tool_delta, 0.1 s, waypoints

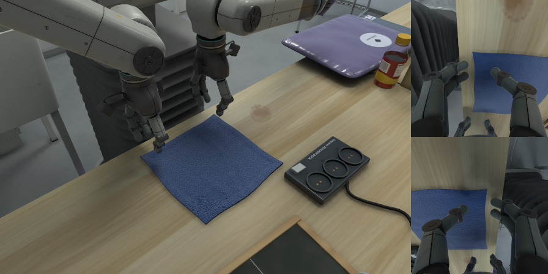R -127 458 481, 0 100 0, -65 1 76, 40, tips 0 -29 145, 12 28 146, -12 28 146. L 6 457 598, 0 100 0, 65 0 -76, 40, tips 0 29 146, 12 -28 147, -12 -28 147. Camera 517, -1 69 73, 100 2 0

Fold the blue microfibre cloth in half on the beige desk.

R501499522499500501501t500500500i500500500m500500500 L499501521500500500501t500500500i500500500m500500500
